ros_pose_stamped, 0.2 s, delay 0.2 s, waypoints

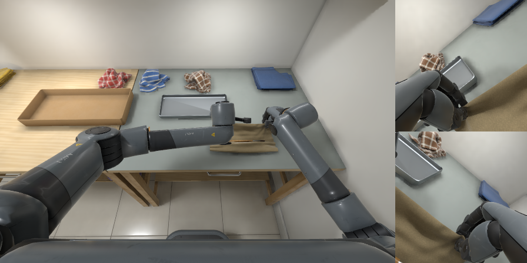R 577 -306 40, 3 0 -100, 100 0 3, 0, tips 18 45 121, 24 58 124, 6 53 123, -14 43 56. L 586 -97 41, 3 0 -100, -100 0 -3, 0, tips 18 -45 121, 25 -59 124, 6 -54 122, -14 -43 56. Base. Head 0 54. Camera 123 0 628, 58 0 -81, 0 -100 0
right_pose: {position: {x: 0.5770, y: -0.3062, z: 0.0398}, orientation: {x: 0.707, y: 0.707, z: 0.010, w: 0.011}}
right_gripper: {position: 0.0000}
right_thumb: {thumb_x: 0.0177, thumb_y: 0.0448, thumb_z: 0.1207}
right_index: {index_x: 0.0245, index_y: 0.0577, index_z: 0.1244}
right_middle: {middle_x: 0.0056, middle_y: 0.0534, middle_z: 0.1228}
right_ring: {ring_x: -0.0136, ring_y: 0.0433, ring_z: 0.0562}
left_pose: {position: {x: 0.5860, y: -0.0973, z: 0.0413}, orientation: {x: -0.707, y: 0.707, z: -0.010, w: 0.008}}
left_gripper: {position: 0.0000}
left_thumb: {thumb_x: 0.0177, thumb_y: -0.0451, thumb_z: 0.1207}
left_index: {index_x: 0.0246, index_y: -0.0589, index_z: 0.1244}
left_middle: {middle_x: 0.0056, middle_y: -0.0543, middle_z: 0.1221}
left_ring: {ring_x: -0.0136, ring_y: -0.0432, ring_z: 0.0561}
base: {forward: 0.0000, left: 0.0000, turn_left: 0.000}
head: {pan: 0.000, tilt: 0.949}

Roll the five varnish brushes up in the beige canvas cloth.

right_pose: {position: {x: 0.5690, y: -0.3062, z: 0.0538}, orientation: {x: 0.707, y: 0.707, z: 0.016, w: 0.018}}
right_thumb: {thumb_x: 0.0216, thumb_y: 0.0718, thumb_z: 0.1055}
right_index: {index_x: 0.0225, index_y: 0.0399, index_z: 0.1162}
right_middle: {middle_x: 0.0056, middle_y: 0.0404, middle_z: 0.1149}
right_ring: {ring_x: -0.0134, ring_y: 0.0434, ring_z: 0.0561}
left_pose: {position: {x: 0.5760, y: -0.0973, z: 0.0533}, orientation: {x: -0.707, y: 0.707, z: -0.017, w: 0.015}}
left_thumb: {thumb_x: 0.0217, thumb_y: -0.0721, thumb_z: 0.1055}
left_index: {index_x: 0.0226, index_y: -0.0398, index_z: 0.1163}
left_middle: {middle_x: 0.0056, middle_y: -0.0424, middle_z: 0.1158}
left_ring: {ring_x: -0.0134, ring_y: -0.0433, ring_z: 0.0562}
base: {forward: -0.0001, left: 0.0000, turn_left: 0.000}
